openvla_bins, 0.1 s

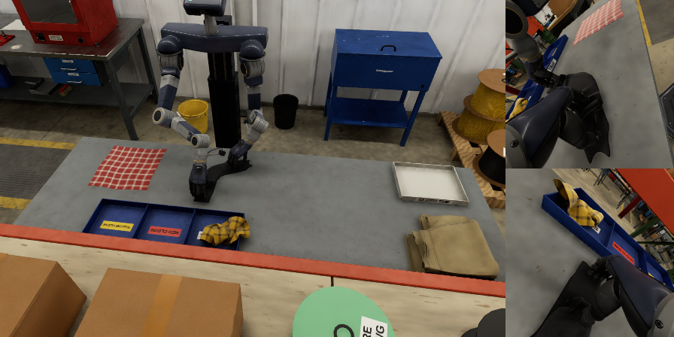R -230 104 1563, 2 71 70, -11 70 -71, 67, tips 16 1 123, 21 83 125, 4 83 125, -12 83 122, -28 85 110. L -74 -34 1700, 1 72 69, 91 -29 29, 48, tips 15 -15 124, 21 -79 125, 4 -79 125, -12 -79 122, -28 -81 110. Base. Camera 1183, -2 -71 -70

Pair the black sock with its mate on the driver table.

128 130 126 128 128 128 225 128 124 128 128 131 128 128 132 128 128 131 128 128 134 126 130 127 128 128 128 128 169 128 132 128 128 123 128 128 123 128 128 123 128 129 125 128 128 128 128
